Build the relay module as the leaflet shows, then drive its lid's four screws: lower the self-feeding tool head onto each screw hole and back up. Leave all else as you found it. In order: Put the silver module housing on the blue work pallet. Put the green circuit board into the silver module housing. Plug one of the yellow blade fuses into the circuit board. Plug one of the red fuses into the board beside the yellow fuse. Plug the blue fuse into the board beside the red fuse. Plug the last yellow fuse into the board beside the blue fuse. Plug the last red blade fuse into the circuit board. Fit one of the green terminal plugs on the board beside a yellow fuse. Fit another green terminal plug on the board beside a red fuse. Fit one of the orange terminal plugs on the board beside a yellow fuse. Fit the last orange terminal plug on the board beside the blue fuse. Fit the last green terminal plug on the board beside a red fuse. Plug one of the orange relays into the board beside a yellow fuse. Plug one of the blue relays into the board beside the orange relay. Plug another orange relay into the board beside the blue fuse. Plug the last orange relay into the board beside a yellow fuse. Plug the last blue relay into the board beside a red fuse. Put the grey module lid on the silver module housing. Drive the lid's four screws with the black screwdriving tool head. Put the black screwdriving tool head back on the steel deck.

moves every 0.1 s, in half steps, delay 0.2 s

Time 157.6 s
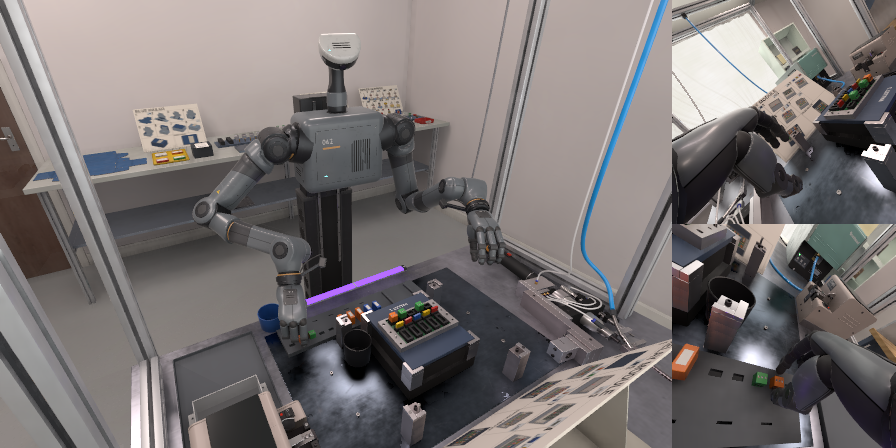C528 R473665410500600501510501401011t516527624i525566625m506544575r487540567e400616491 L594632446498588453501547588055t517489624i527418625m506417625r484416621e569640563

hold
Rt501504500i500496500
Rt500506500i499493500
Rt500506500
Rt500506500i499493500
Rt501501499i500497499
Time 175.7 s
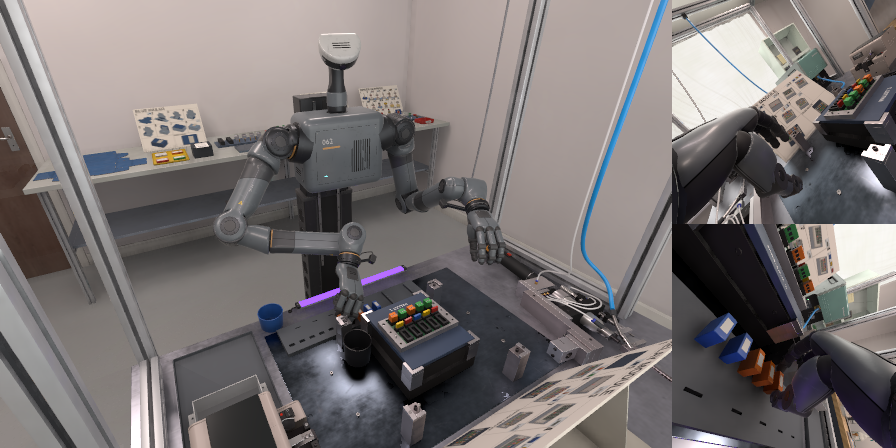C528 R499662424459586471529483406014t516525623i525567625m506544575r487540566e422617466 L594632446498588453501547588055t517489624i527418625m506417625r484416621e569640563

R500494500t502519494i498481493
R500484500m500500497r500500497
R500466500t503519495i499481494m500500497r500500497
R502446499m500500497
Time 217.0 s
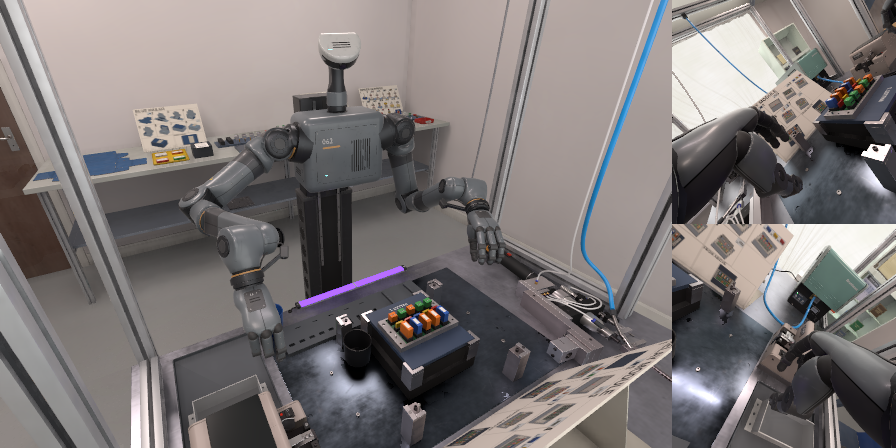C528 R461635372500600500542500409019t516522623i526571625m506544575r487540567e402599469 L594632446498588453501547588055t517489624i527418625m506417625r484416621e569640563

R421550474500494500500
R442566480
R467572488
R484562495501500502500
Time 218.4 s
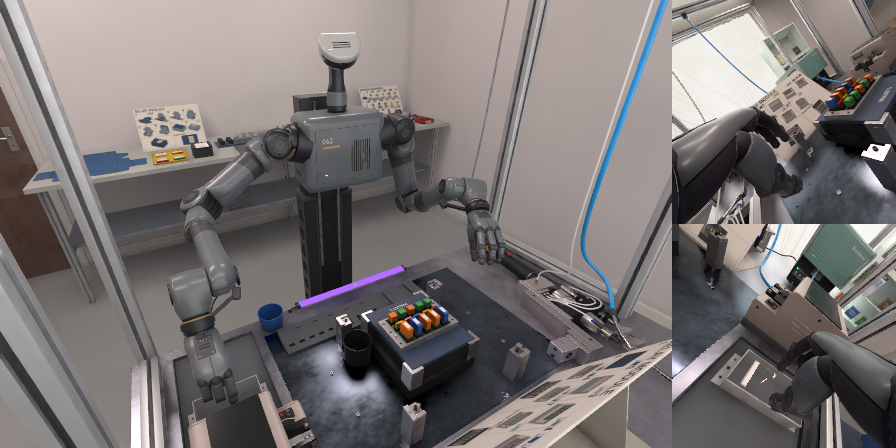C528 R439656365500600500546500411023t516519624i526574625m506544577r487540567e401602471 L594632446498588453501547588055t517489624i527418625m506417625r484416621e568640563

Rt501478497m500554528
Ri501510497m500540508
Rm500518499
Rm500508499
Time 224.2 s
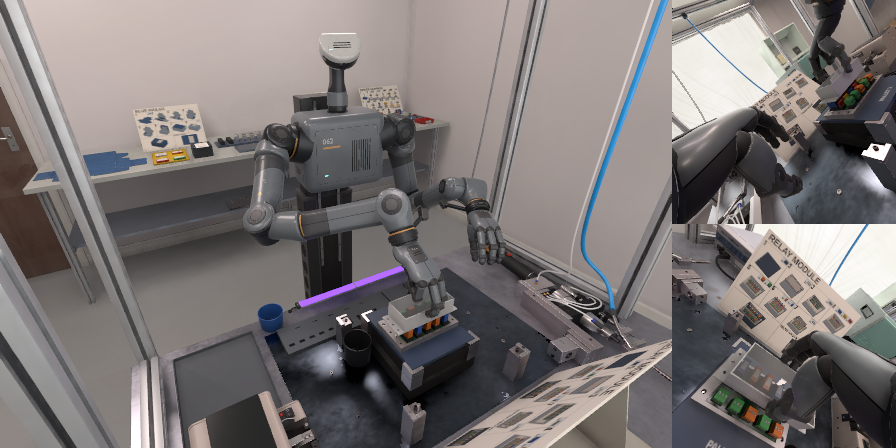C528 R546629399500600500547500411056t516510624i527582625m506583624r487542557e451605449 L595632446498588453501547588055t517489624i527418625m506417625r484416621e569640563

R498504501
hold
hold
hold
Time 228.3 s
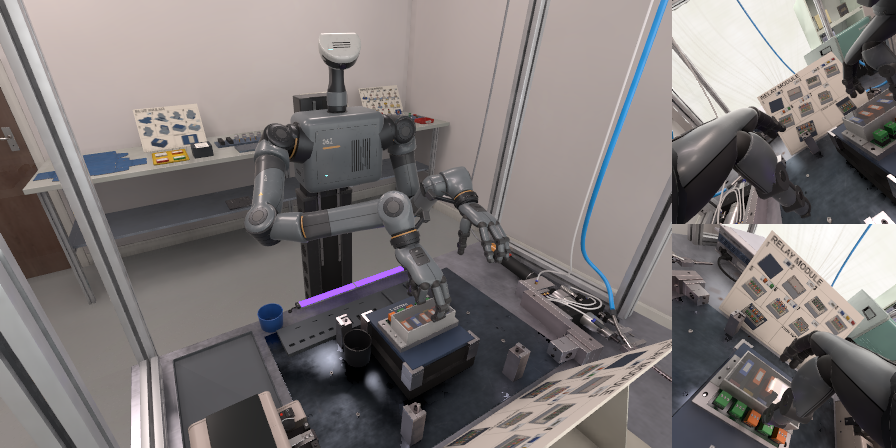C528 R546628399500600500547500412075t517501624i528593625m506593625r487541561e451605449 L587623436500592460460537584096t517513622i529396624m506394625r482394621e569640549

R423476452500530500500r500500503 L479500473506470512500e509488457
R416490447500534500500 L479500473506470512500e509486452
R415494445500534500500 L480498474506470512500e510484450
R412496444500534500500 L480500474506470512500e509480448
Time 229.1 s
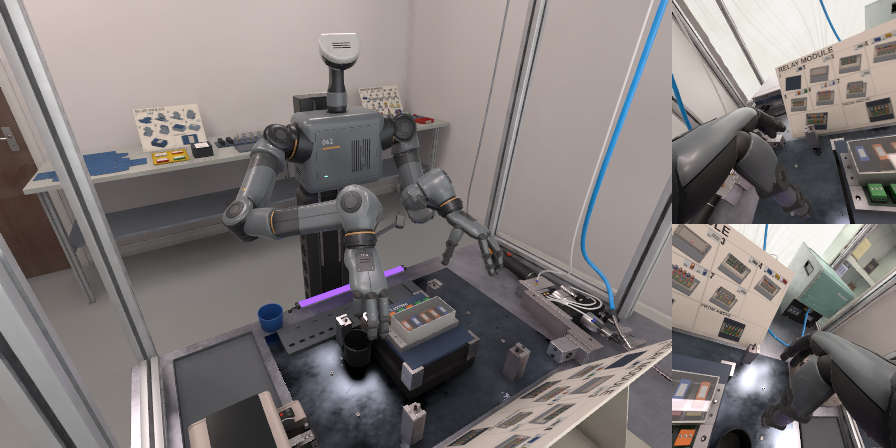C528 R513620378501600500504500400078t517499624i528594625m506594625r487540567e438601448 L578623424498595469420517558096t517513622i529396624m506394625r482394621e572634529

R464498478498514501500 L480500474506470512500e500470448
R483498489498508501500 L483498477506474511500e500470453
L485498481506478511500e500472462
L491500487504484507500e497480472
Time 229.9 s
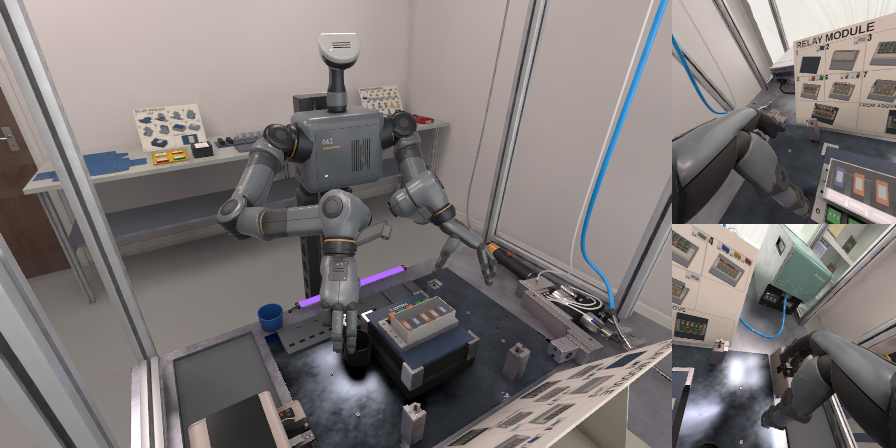C528 R502619371501600499489500401078t517499624i528594625m506594625r487540567e435599448 L572623416493597475404501528096t517513622i529396624m506394625r482394621e572623511

R500500500
hold
B500500502
B500500510
B500500524
R505500502 L504500503 B500500539
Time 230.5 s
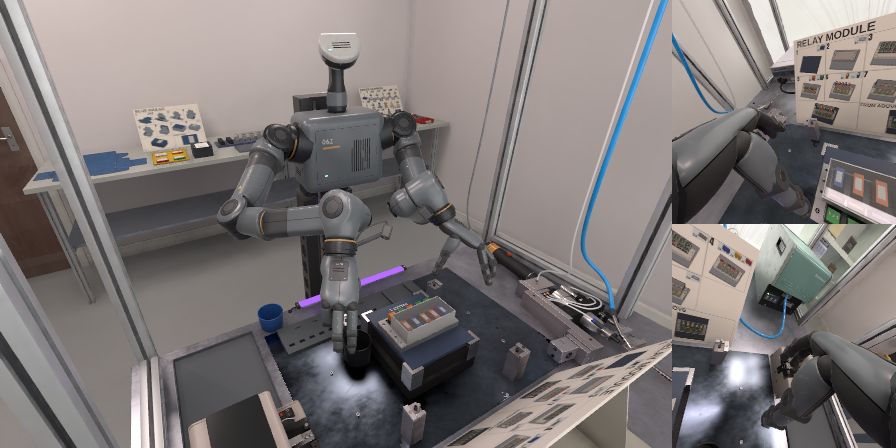C528 R503619371501600499489499401078t517499624i528594625m506594625r487540567e435599448 L572623416493597475404501528096t517513622i529396624m506394625r482394621e572623511

B500500551
L506500503 B500500559
R503498501500498500500 B500500566
B500500572
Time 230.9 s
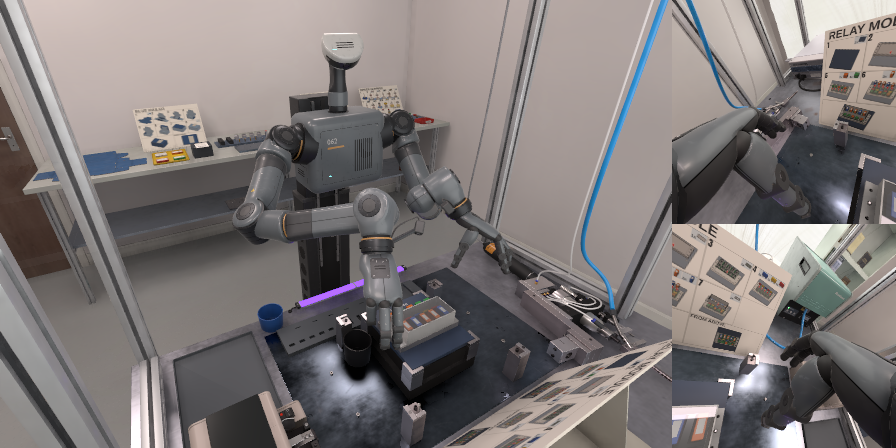C528 R526619374501600500501500400078t517499624i528594625m506594625r487540567e447599443 L589624427497597474401501515096t517513622i529396624m506394625r482394621e576623519

L500498500 B500500575
L501500502500498500500 B500500574
L501500502 B500500571
L500498500500500500500 B500500565
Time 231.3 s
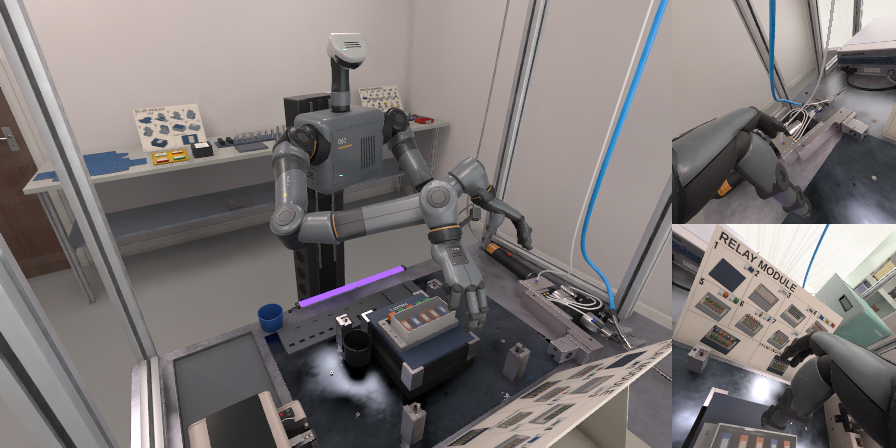C528 R569619387501600500527500404078t517499624i528594625m506594625r487540567e478599434 L617623454503597474400501490096t517513622i529396624m506394625r482394621e582623542

L497498499 B501500557
B501500547
B500500535
R497500499 L499500498 B500500522
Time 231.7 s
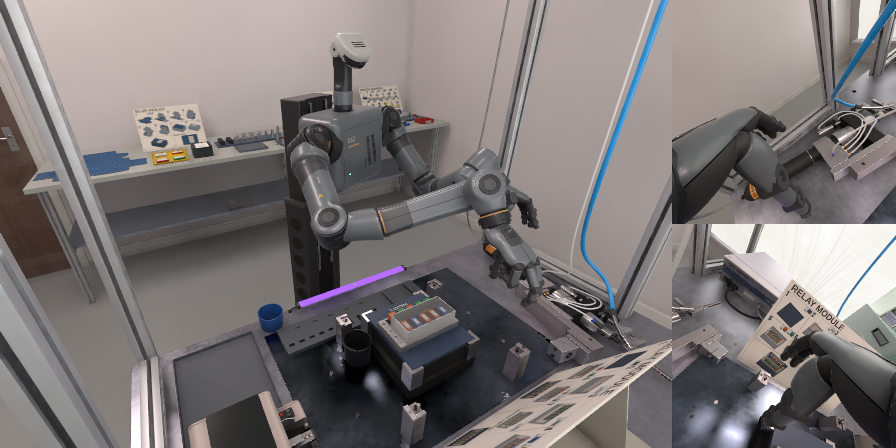C528 R595619401501600500542500409078t517499624i528594625m506594625r487540567e495599433 L632623476507597475403500474096t517513622i529396624m506394625r482394621e582623555

R495500498 L496498497
R494500497500502500500 L495498496
hold
hold
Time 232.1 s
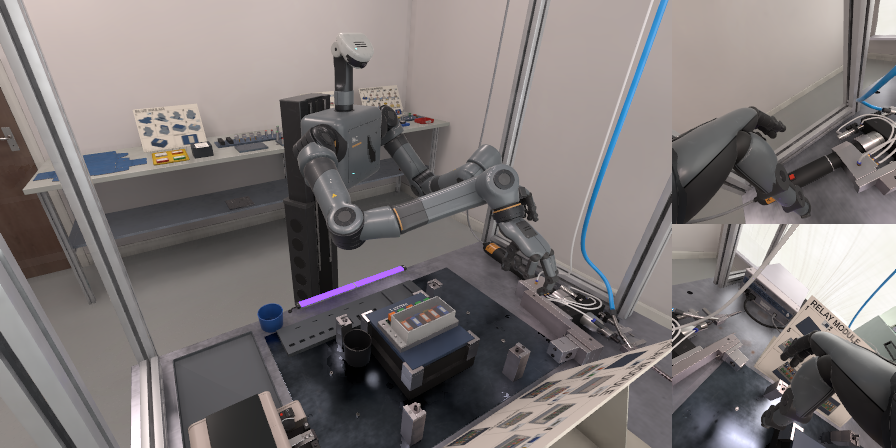C528 R603619407501600500547500412078t517499624i528594625m506594625r487540567e504599433 L636623483509597475405500469096t517513622i529396624m506394625r482394621e582623561

hold
hold
hold
L500500500
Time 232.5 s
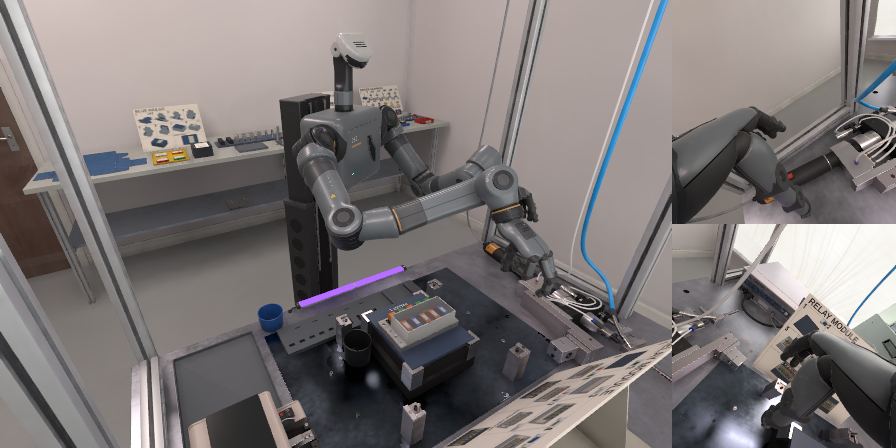C528 R602619406501600500546500411078t517499624i528594625m506594625r487540567e504599433 L635623482509597476405501469096t517513622i529396624m506394625r482394621e582623561

hold
hold
hold
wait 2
L505516493t500492502i500502501m500502500r500502500
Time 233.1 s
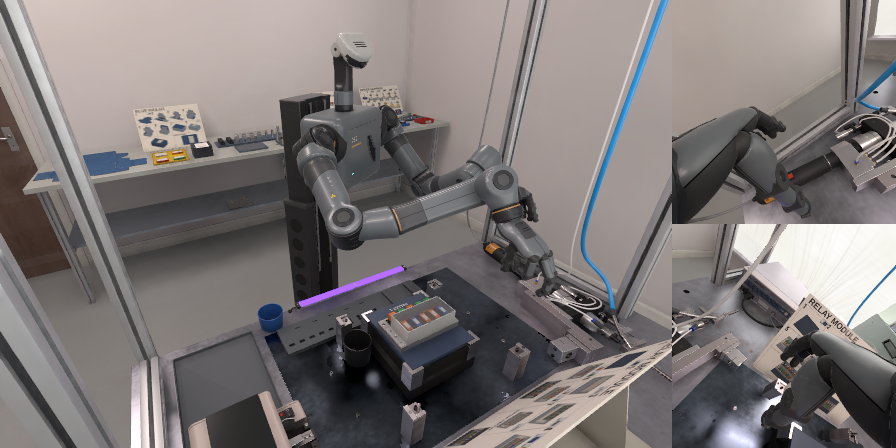C528 R602619406501600500546500411078t517499624i528594625m506594625r487540567e504599433 L635623482509597476405501469096t517513622i529396624m506394625r482394621e582623561

L514536484t500486502i499508501m500507500r501507500e511496508
L524556476t500483502i499511501m500511500r501511500e529486516
L530572471t500488500i499511500m500511500r501511500e540476520
L532582467t500496500i499509500m500511500r501511500e531478508
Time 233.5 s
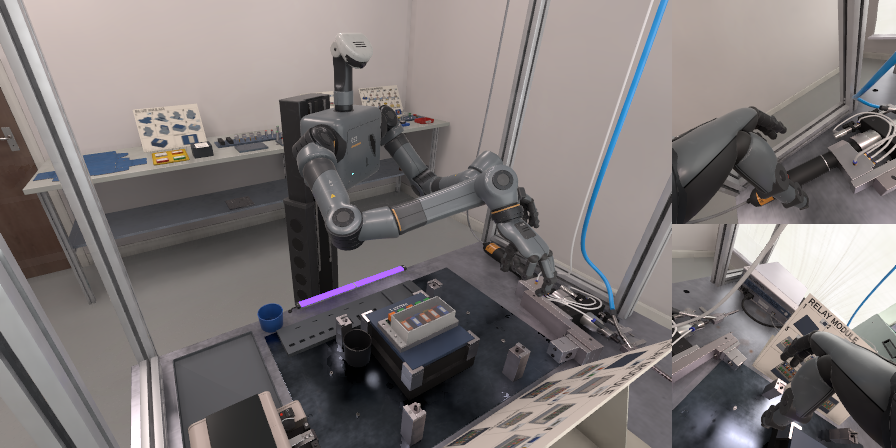C528 R602619406501600500546500411078t517499624i528594625m506594625r487540567e504599433 L637629480509597476405501469086t517503624i528402625m506398625r483398621e583623561

L532586467t500497500i500503500m500510500r501510500e511488492
L526588468t500498500i500503500m500505500r500504500e499494485
L520590474i500502500m500504500r500503500e502490487
L512582485e501494493
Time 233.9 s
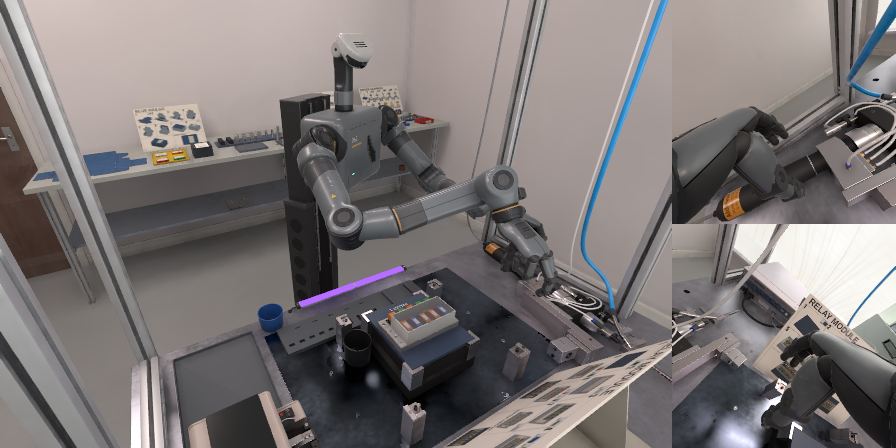C528 R603619406501600500546500411078t517499624i528594625m506594625r487540567e504599433 L645650472508597476405500469066t517494624i527411625m506412625r484413621e589618561

L506572495i500499500m500501500e495502494
L503550496t500493500i500502500m500502500
L502530499t500501500i500498500m500500499
L500512500t500495500i500502500m500502500
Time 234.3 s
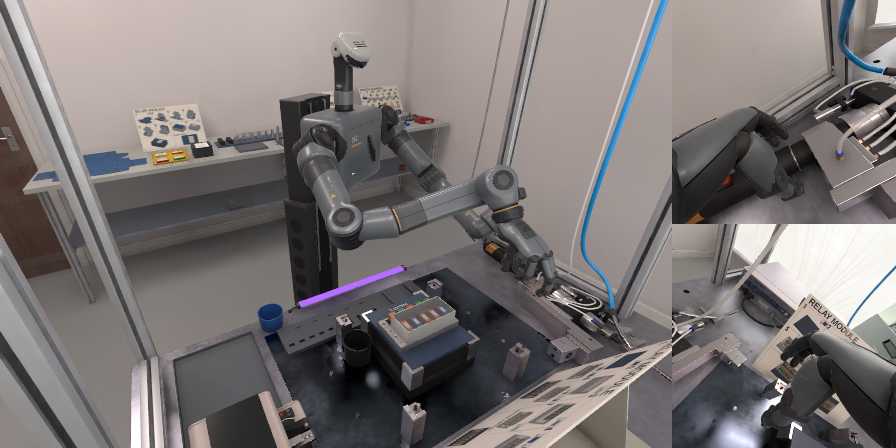C528 R603619406501600500546500411078t517499624i528594625m506594625r487540567e504599433 L648665470508597476405501469062t517492624i527412625m506414625r484414621e588617559

L498504501t500503500m500499500
hold
hold
Rt500497500i500504500m500503500 Lt500498500m500503500r500502500
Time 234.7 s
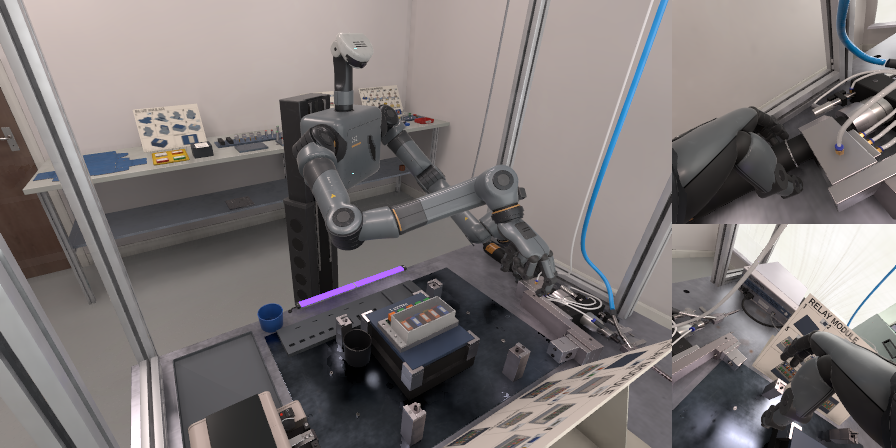C528 R602619406501600500546500411078t517499624i528594625m506594625r487540567e504599433 L647667470509597476405501469060t517491624i527414625m506414625r484414621e588618560

Rt500494500i501506500m500506500 Li500503500m500505500r500505500
Rt500495500m500505500 Lm500505500
Lt500497500m500505500r500505500
Lt500497500i500503500m500505500r500505500
Lt500497500i500504500m500505500r500505500
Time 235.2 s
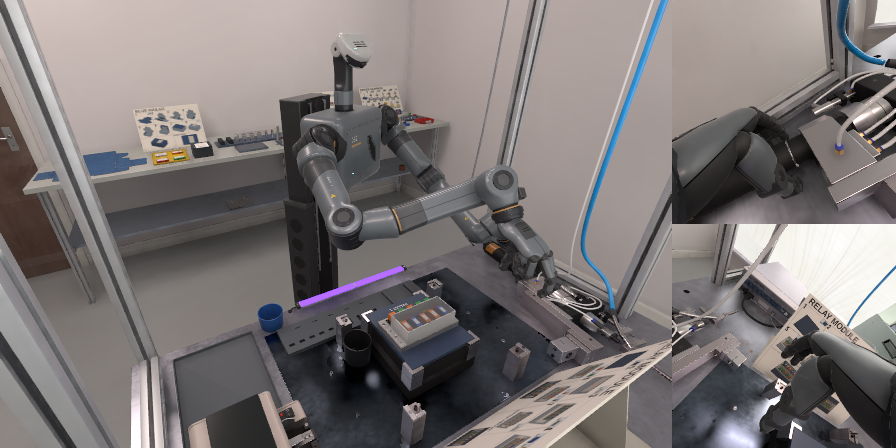C528 R602619406501600500546500411089t516494624i528599625m506599625r487540567e504599433 L647667470509597476405501469056t517490624i527416625m506418625r484417621e588618560

Lt500497500m500505500r500505500
Lt500496500i500505500m500505500r500505500
Li500505500m500505500r501506500
Lt500496500i499506500m500505500r501506500
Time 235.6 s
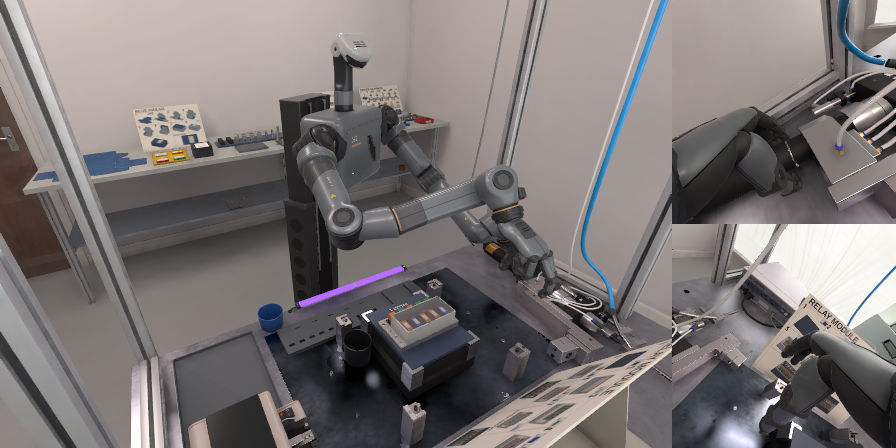C528 R602619406501600500546500411090t516493624i528600625m506600625r487540567e504599433 L647667470509597476405501469048t517487624i527420625m506424625r485423621e588618560

Lt500495500i499506500m500501500r501506500
Lt500495500i499507500r500501499
Lt500495500i499507500r500500499
Lt500495499i500502499
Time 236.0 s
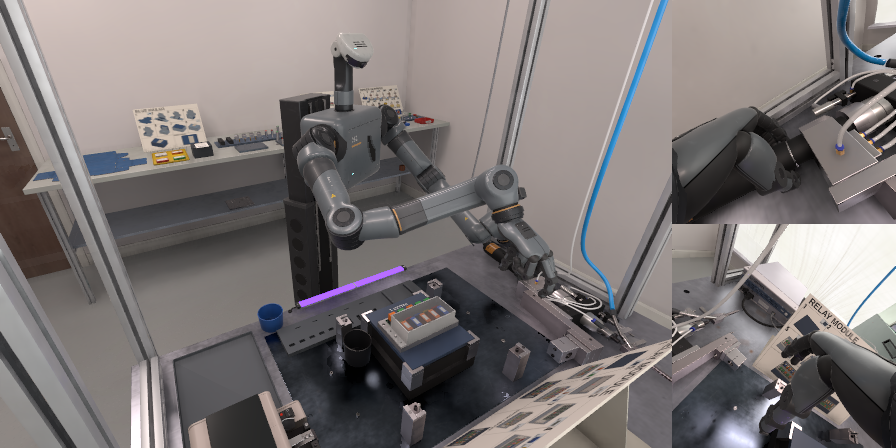C528 R603619406501600500546500411090t516493624i528600625m506600625r487540567e504599433 L648667470509597476405501469038t517482624i526427625m506428625r485429622e588618560

Lt500499500i500504499m500501500
Lt500489498i499510498m500504499r500501500
Lt501479495i499517496m500507498r500503499
Lt503471491i498521494m500509497r500504499
L497498499r500504499
Lt503472491i498521494
hold
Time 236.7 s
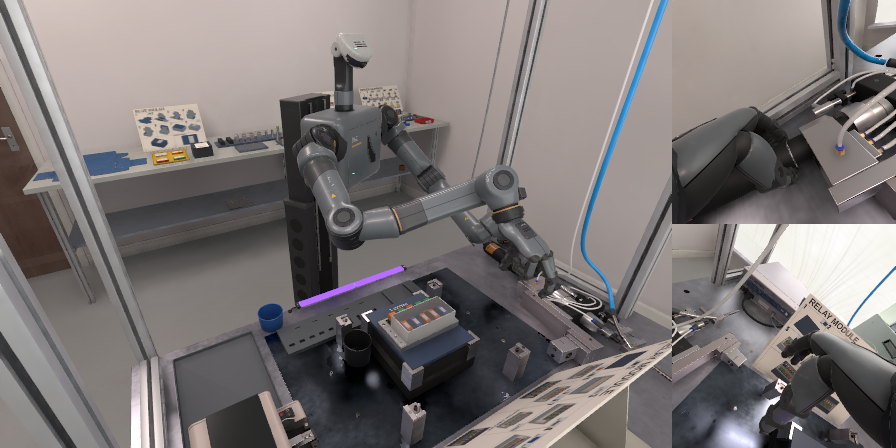C528 R603619406501600500546500411090t517493624i528600625m506600625r487540567e504599433 L648667470509597476405501469030t517476624i526430625m506430624r485430620e588618560

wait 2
L496496502500504500500
L495496503500510500500
L493496508500516500500
L488494515501520502500
L483494536501516502500
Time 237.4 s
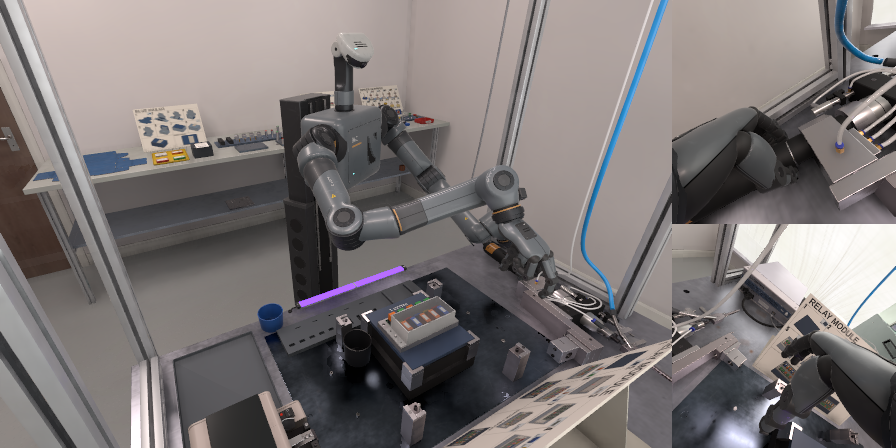C528 R603619406501600500546500411090t517493624i528600625m506600625r487540567e504599433 L648667470508597475404501472030t517476624i526429625m506430624r485430620e588618561

L480494558500510500500
L476494571
R497494508 L475494577t496472491i498523493r500502500
L469494575500498500500e492518572
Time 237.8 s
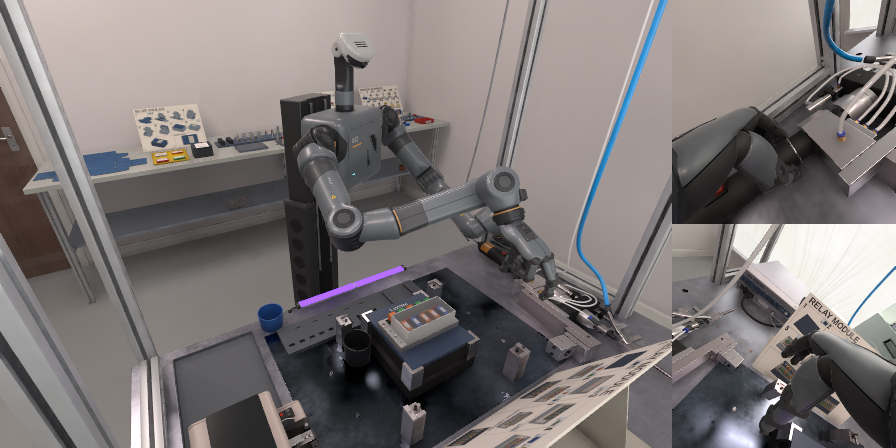C528 R602620405501600500546500411090t517493624i528600625m506600625r487540567e503599433 L644667475505597474402500483030t522476624i526428626m506431624r486433620e588622570

R500496504 L465494570500496500500
L462494565
L461494563503498501500t495472491r500502500
R493496504 L459494564503496501500
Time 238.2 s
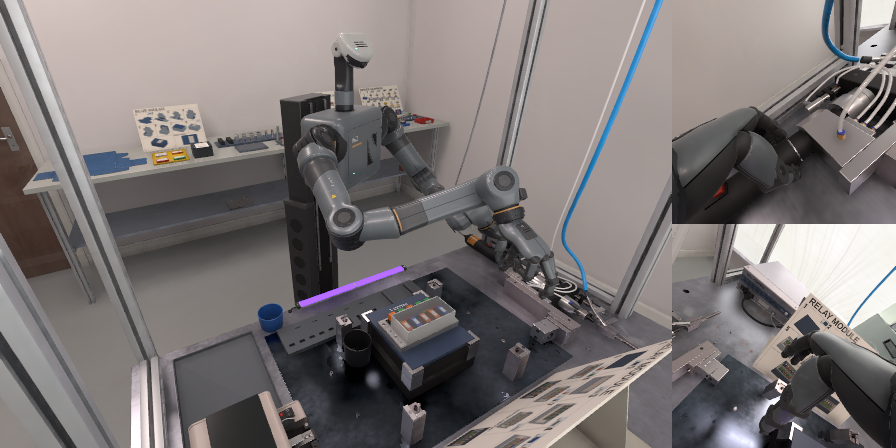C528 R603620406501600500546500411090t517493624i528600625m506600625r487540567e504599433 L638667489505596474402500480030t522476624i526428626m506432624r486434620e586627585

R496498505 L459494564502496499500
R506506508 L460494566502498499500t494472491i498524493r500502500e481504559
R519516515 L460492566502498499500e482502561
R532528522 L460494566500498500500e477502559
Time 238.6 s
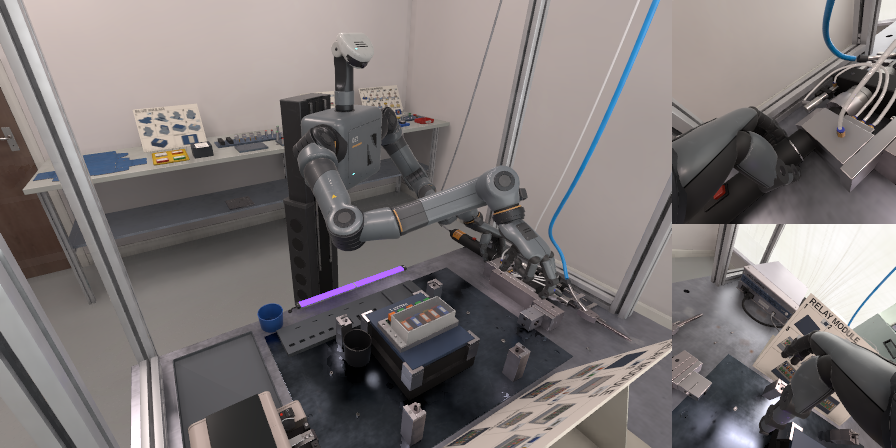C528 R603620406501600500546500411090t517493624i528600625m506600625r487540567e504599433 L630667501506597475403500477030t521476624i526427626m506432624r486435620e580630596

R541538526 L459494564500496500500e473500561
R548542527 L460492566502496499500e472496560
R553548529 L459492564502498499500t495472490m500505499r500502499e472492560
R555552532 L464492560502498499500e474492554
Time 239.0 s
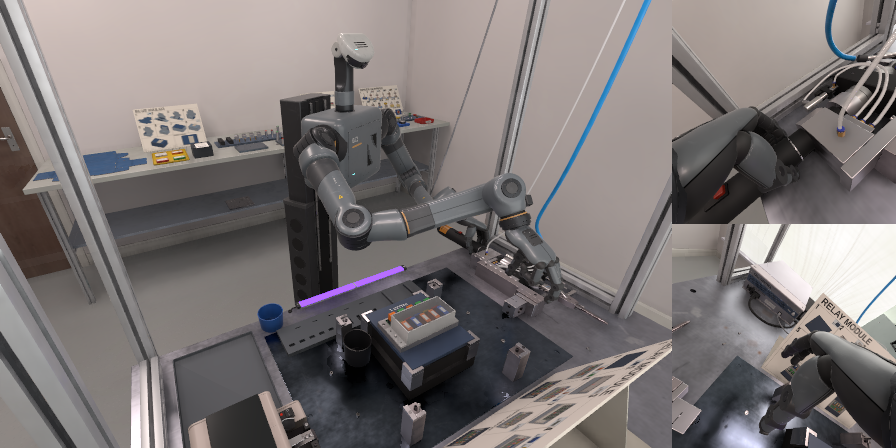C528 R610626410500600500546500411090t517493624i528600625m506600625r487540567e510600436 L621667513507597475404499473030t519476624i526428626m506432624r486436620e575631608

R555550537 L470492550e478490545
R550552544 L476492540500500500500e484490538
R539550552 L482492530
R519540567 L490492519
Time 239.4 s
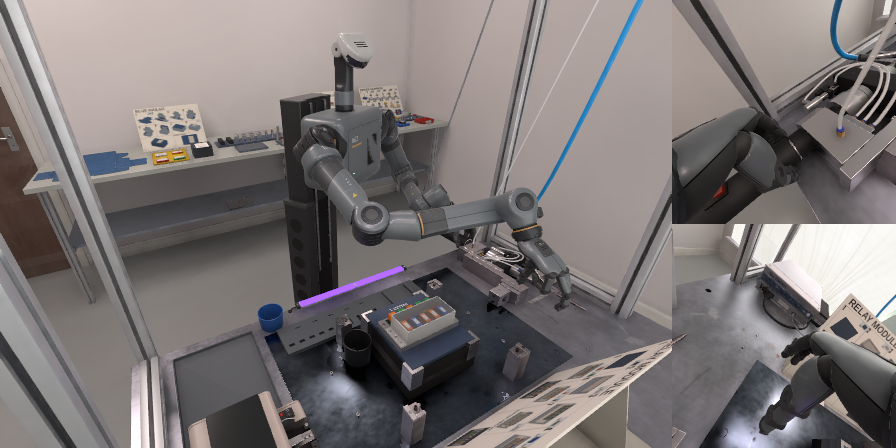C528 R623638416500600500546500411090t517493624i528600625m506600625r487540567e520602443 L614667524507597476405500470030t517476624i526428626m506432624r486436620e570630618

R502532578 L495492512501502497500
R486524582
R475516581
R474512575
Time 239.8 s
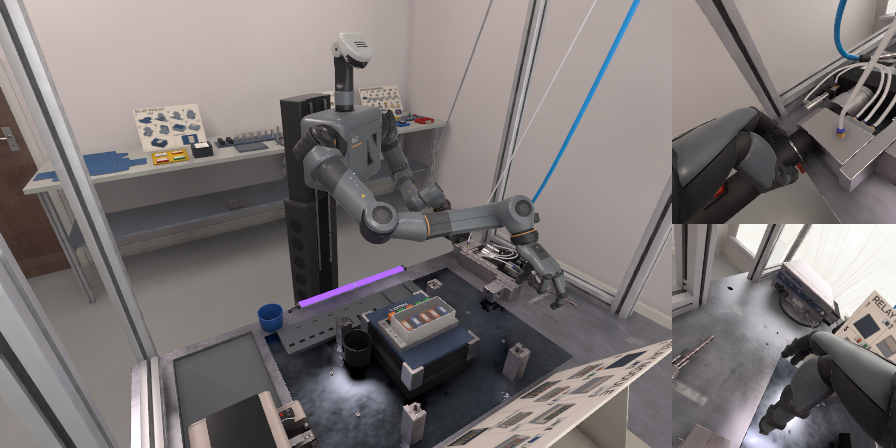C528 R628648430501600500546500411090t517493624i528600625m506600625r487540567e525606450 L612667527508597475405500469030t517476624i526428626m506432624r486436620e568629621

R479512563
R485510549e494512505
R487506536e496506502
R492500520
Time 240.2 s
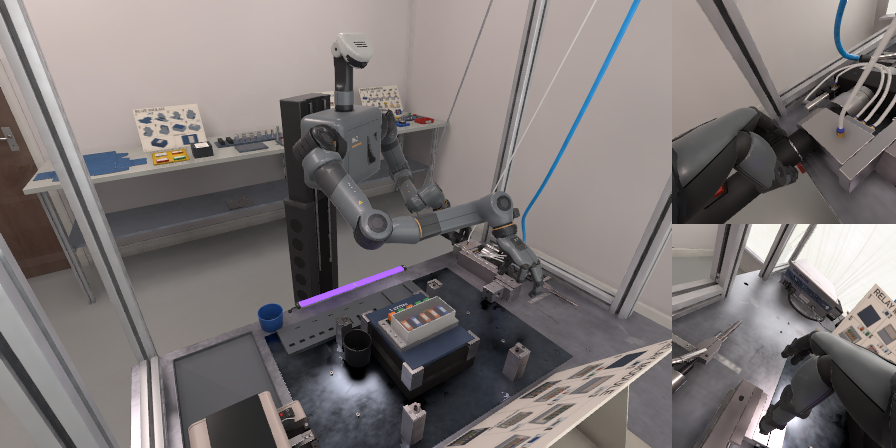C528 R623651446501600500546499411090t517493624i528600625m506600625r487540567e521612453 L612667527508597475405500469030t517476624i526428626m506432624r486436620e568629621

hold
hold
R498498501 Lt498473491
hold
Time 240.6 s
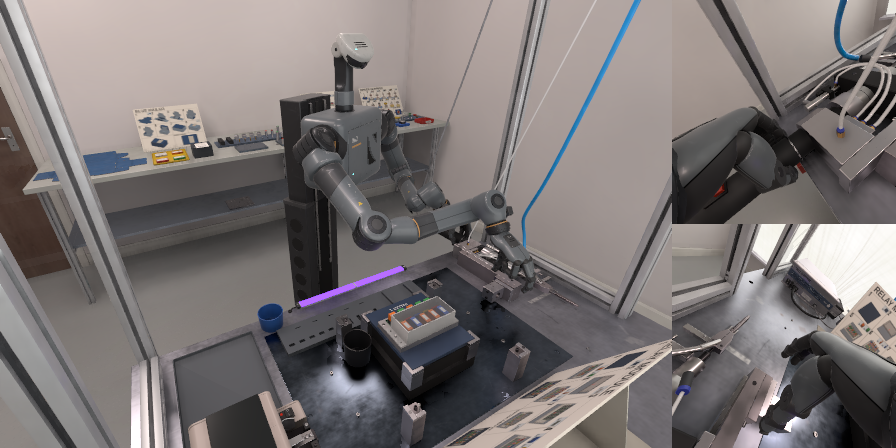C528 R622652450501600500546500411090t517493624i528600625m506600625r487540567e521613453 L612667527508597475405500469030t517476624i526428626m506432624r486436620e568629621

hold
R496496502
R496496505
hold
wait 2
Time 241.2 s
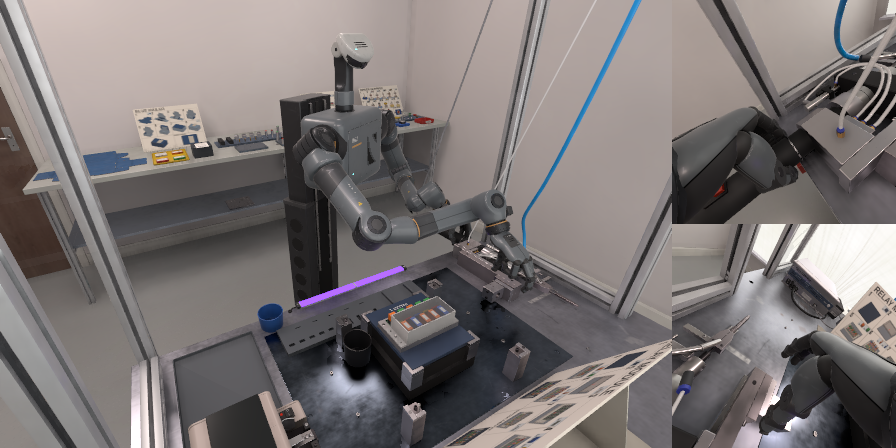C528 R622652451501600500546500411090t517493624i528600625m506600625r487540567e521613453 L612667527508597475405500469030t517476624i526428626m506432624r486436620e568629621

R498504514500498500500t500501500i500499500m500499500
R498512526500494500500t500507501i500496501m500497500r500500499
R498528526t500501500i500499500m500499500r500500501
R499544519500496500500t500506501i500496501m500496500r500500499
R498552510t500498499i500501500m500501500r500500501
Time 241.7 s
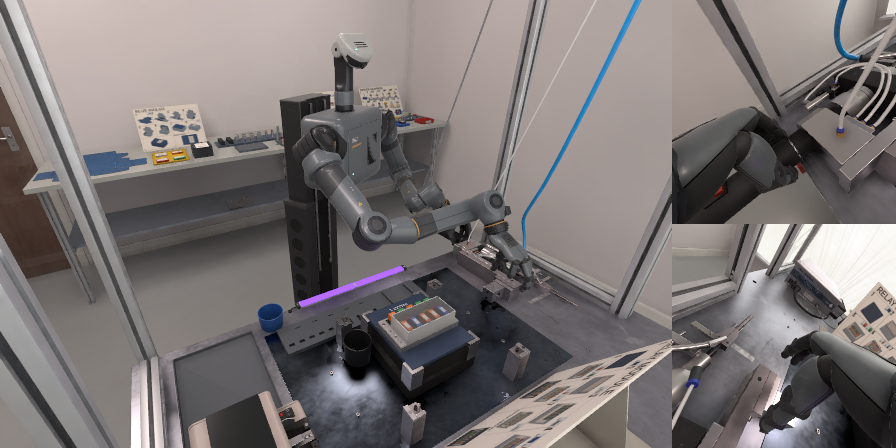C528 R622654453501600500548500412086t517496624i528598625m506599625r487540566e521614454 L612667527508597475405500469030t517476624i526428626m506432624r486436620e568629621

R497552504m500501500
R498538501
R498524501t500498500
R496512502t501499500
